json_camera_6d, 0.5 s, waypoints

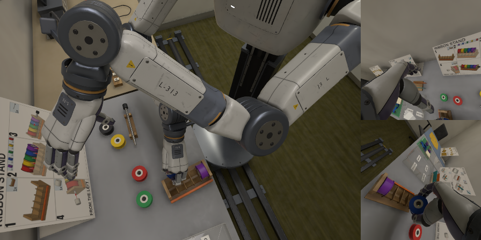R -22 163 701, -24 52 82, 25 85 -47, 50, tips 15 13 124, 24 78 125, 7 78 126, -10 42 56, -22 42 51. L -183 43 413, 4 47 88, 65 -68 34, 96, tips 15 12 123, 21 -106 124, 4 -106 125, -13 -107 122, -28 -104 102. Base. Camera 814, -4 -47 -88
{"right": {"position": [-0.022, 0.163, 0.701], "rotation": [0.937, -0.092, 0.337, 0.252, 0.847, -0.469], "gripper": 0.050, "thumb": [0.015, 0.013, 0.124], "index": [0.024, 0.078, 0.125], "middle": [0.007, 0.078, 0.126], "ring": [-0.010, 0.042, 0.056], "little": [-0.022, 0.042, 0.051]}, "left": {"position": [-0.183, 0.043, 0.413], "rotation": [-0.762, -0.556, 0.331, 0.646, -0.683, 0.339], "gripper": 0.096, "thumb": [0.015, 0.012, 0.123], "index": [0.021, -0.106, 0.124], "middle": [0.004, -0.106, 0.125], "ring": [-0.013, -0.107, 0.122], "little": [-0.028, -0.104, 0.102]}, "base": [0.000, 0.000, 0.000]}

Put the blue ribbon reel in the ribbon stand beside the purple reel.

{"right": {"position": [0.044, 0.168, 0.703], "rotation": [0.766, -0.097, 0.636, 0.459, 0.775, -0.435], "gripper": 0.035, "thumb": [0.016, 0.028, 0.122], "index": [0.023, 0.071, 0.124], "middle": [0.007, 0.070, 0.124], "ring": [-0.010, 0.042, 0.057], "little": [-0.021, 0.042, 0.051]}, "left": {"position": [-0.183, 0.043, 0.413], "rotation": [-0.762, -0.557, 0.331, 0.647, -0.683, 0.340], "gripper": 0.096, "thumb": [0.015, 0.012, 0.123], "index": [0.021, -0.106, 0.124], "middle": [0.004, -0.106, 0.125], "ring": [-0.013, -0.107, 0.122], "little": [-0.028, -0.104, 0.102]}, "base": [0.000, 0.000, 0.000]}
